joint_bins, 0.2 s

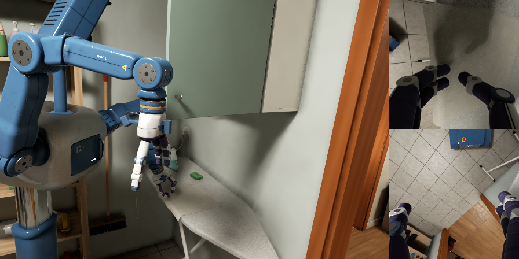R joints 162 0 80 0 -81 -90, 545 -225 1330, 0 0 -100, 0 100 0, 126, tips 0 -75 146, 12 74 147, -12 74 147. L joints 134 64 141 -147 -64 -45, 367 384 926, 30 32 -90, 64 63 44, 12, tips 0 15 145, 12 -14 147, -12 -14 147. Torso joints 831. Camera 800 -769 1601, -26 93 -26, 96 29 7

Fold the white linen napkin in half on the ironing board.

129 128 129 128 128 128 255 128 128 128 128 128 128 128 128 128 125 131 133 118 119 134 25 128 128 128 128 128 128 128 128 128 128
